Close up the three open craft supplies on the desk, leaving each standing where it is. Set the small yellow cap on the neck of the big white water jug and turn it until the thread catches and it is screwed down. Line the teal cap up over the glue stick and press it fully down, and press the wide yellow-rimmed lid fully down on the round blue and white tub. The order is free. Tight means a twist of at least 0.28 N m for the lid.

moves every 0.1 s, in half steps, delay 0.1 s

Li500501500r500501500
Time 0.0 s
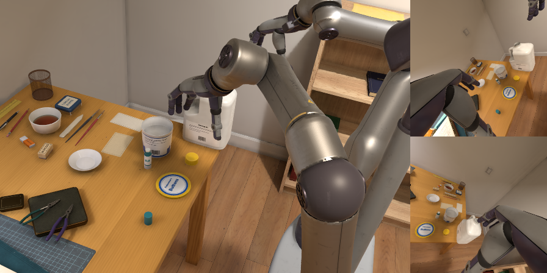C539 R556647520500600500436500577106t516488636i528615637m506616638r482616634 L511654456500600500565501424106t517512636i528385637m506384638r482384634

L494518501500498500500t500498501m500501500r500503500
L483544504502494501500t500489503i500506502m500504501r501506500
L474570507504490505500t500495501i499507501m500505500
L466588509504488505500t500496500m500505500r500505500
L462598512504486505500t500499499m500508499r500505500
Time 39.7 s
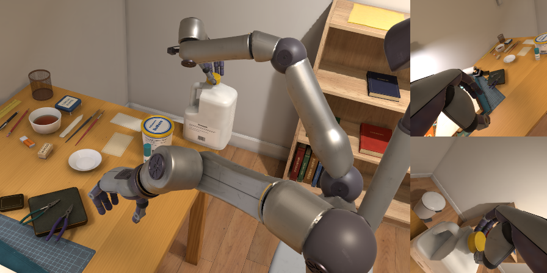C539 R523696574531595495522498597038t504525635i525578637m505581637r486575634 L473681408494600503585507447049t517481637i525416639m506416638r485415634

R504502498t500499500i500501500m500501500r500501500
R504498498t500499500i500501500m500501500r500502500
R502496497t500498500i500501500m500502500r500503500
R502498497498504499500t500498500i500501500m500502500r500503500
R501498498t503492500i501506500m500506500r499508500
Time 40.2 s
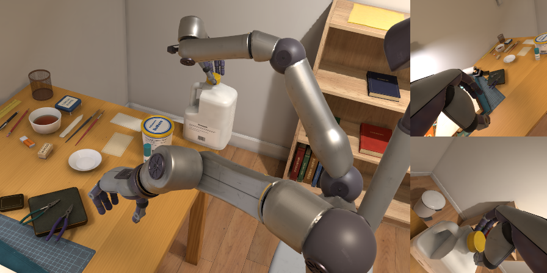C539 R523696573531595493524500597044t503523635i525581638m506584637r486577634 L473681408494600503585507447049t517481637i525416639m505416638r485415634

Rt507487501i501513500m500513500r499513500
Rt509486501i502518500m500513500r499514500
Rt508491501i501510500m500507500r499511500
R500496500t506496500i500501500m500501500
R500474500m500498500
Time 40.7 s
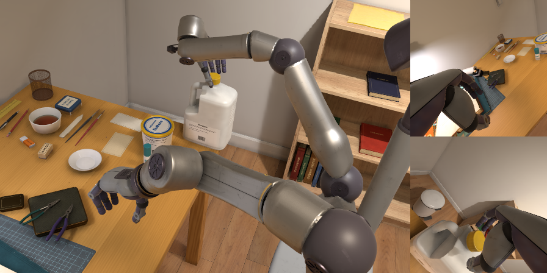C539 R523696573532594492525500597074t513508637i527598638m505597638r484594634 L473681408494600503585507447049t517481637i525416639m506416638r485415634

R503448499t502500500
R520428498
R538420496
R561422493
R573436494
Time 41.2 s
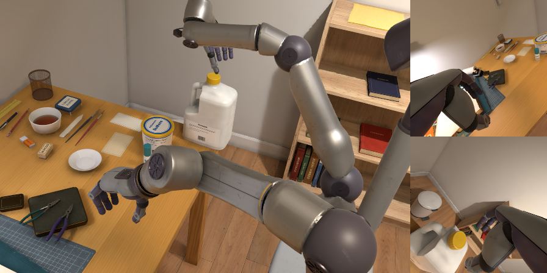C539 R529679572531595492525500597071t516507636i527595638m506595638r484595634 L473681408494600503585507447049t517481637i525416639m505416638r485415634

R568450493
R548466495
R533476497
R523484498
R510492499
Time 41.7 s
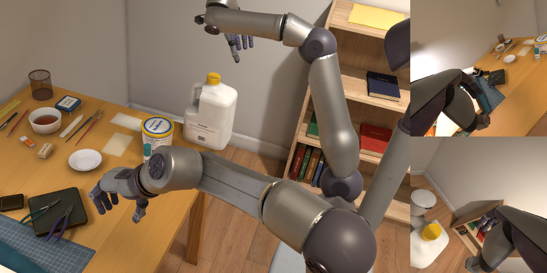C539 R543669571532595492525500597071t516507637i527595638m505595638r484595634 L473681408494600503585507447049t517481637i525416639m505416638r485415634

hold
hold
hold
hold
hold
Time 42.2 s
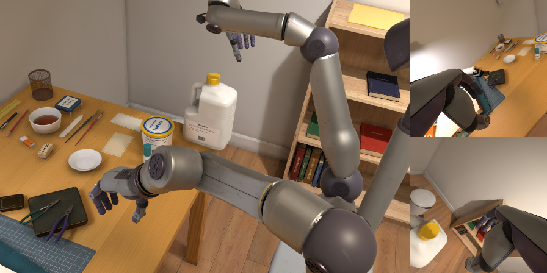C539 R544668571532594492525500597071t516507637i527595638m505595638r484595634 L473681408494600503585507447049t517481637i525416639m506416638r485415634

hold
hold
hold
hold
hold
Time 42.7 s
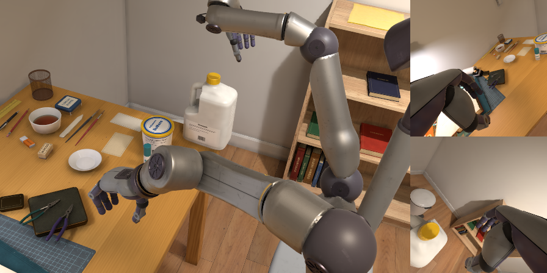C539 R544668571532594492525500597071t516507637i527595638m505595638r484595634 L473681408494600503585507447049t517481637i525416639m506416638r485415634

done
